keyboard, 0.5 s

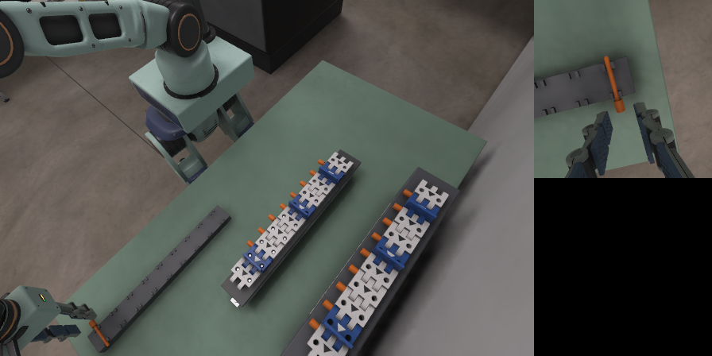R -456 640 6, 0 100 0, -65 0 -76, 30. Base. Camera 708, -7 88 47, 100 8 0

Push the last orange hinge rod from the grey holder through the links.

> d1 f8 w1
